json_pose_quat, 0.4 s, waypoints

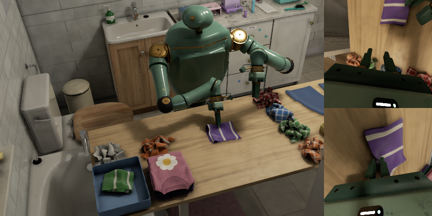R 445 -9 23, 52 -6 -85, 84 -10 53, 13. L 480 176 189, 47 -21 -86, -86 12 -50, 34. Base. Camera 1736 -584 1243, -77 16 -62, 26 96 -7
{"right": {"position": [0.445, -0.009, 0.023], "rotation": [0.203, 0.720, 0.638, 0.183], "gripper": 0.013}, "left": {"position": [0.480, 0.176, 0.189], "rotation": [0.120, -0.618, 0.739, -0.240], "gripper": 0.034}, "base": [0.000, 0.000, 0.000]}

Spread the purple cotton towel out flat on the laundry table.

{"right": {"position": [0.445, -0.009, 0.020], "gripper": 0.011}, "base": [0.000, 0.000, 0.001]}
